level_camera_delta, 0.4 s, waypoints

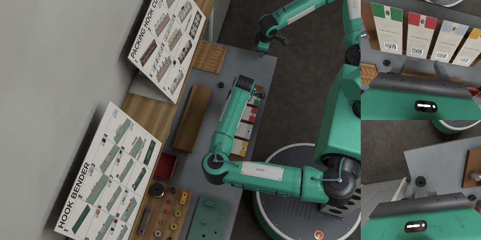R 314 1702 1115, 0 100 0, -30 0 -95, 27. L 166 1675 819, -10 99 3, -29 0 -96, 74. Base. Camera 1755, -4 91 41, 100 4 0

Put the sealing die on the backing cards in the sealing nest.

R500500500500500500484 L346496522509498530500 B500500500
